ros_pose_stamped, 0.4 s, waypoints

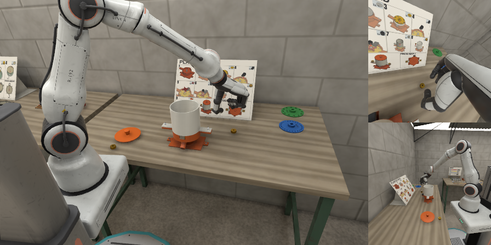R 452 -486 128, 10 8 -99, 58 -81 -1, 25, tips 23 33 155, 24 97 156, 9 62 106, -14 57 94, -30 56 85. Base. Camera -460 -455 627, 84 15 -52, 13 -99 -7
pose: {position: {x: 0.4524, y: -0.4858, z: 0.1278}, orientation: {x: -0.951, y: -0.303, z: -0.062, w: 0.024}}
gripper: {position: 0.0247}
thumb: {thumb_x: 0.0234, thumb_y: 0.0331, thumb_z: 0.1549}
index: {index_x: 0.0238, index_y: 0.0966, index_z: 0.1564}
middle: {middle_x: 0.0089, middle_y: 0.0616, middle_z: 0.1055}
ring: {ring_x: -0.0139, ring_y: 0.0573, ring_z: 0.0936}
little: {little_x: -0.0304, little_y: 0.0557, little_z: 0.0849}
base: {forward: 0.0000, left: 0.0000, turn_left: 0.000}

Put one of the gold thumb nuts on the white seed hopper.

pose: {position: {x: 0.4672, y: -0.5239, z: 0.0207}, orientation: {x: -0.903, y: -0.422, z: -0.076, w: 0.038}}
gripper: {position: 0.0216}
thumb: {thumb_x: 0.0233, thumb_y: 0.0355, thumb_z: 0.1550}
index: {index_x: 0.0238, index_y: 0.0967, index_z: 0.1562}
middle: {middle_x: 0.0089, middle_y: 0.0617, middle_z: 0.1055}
ring: {ring_x: -0.0139, ring_y: 0.0574, ring_z: 0.0937}
little: {little_x: -0.0296, little_y: 0.0559, little_z: 0.0841}
base: {forward: -0.0001, left: -0.0001, turn_left: 0.000}
